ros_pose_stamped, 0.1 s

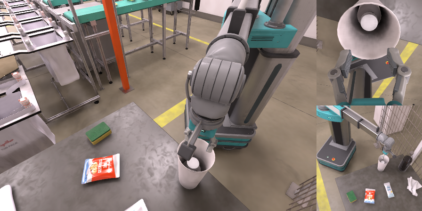R 354 788 242, 0 0 -100, 91 -42 0, 46. Camera 427 1008 593, 9 -70 -70, -100 -9 -3
pose: {position: {x: 0.3543, y: 0.7884, z: 0.2415}, orientation: {x: -0.844, y: -0.537, z: 0.000, w: 0.001}}
gripper: {position: 0.0460}

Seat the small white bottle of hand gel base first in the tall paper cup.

pose: {position: {x: 0.3543, y: 0.7882, z: 0.2639}, orientation: {x: -0.844, y: -0.536, z: -0.001, w: 0.001}}
gripper: {position: 0.0455}
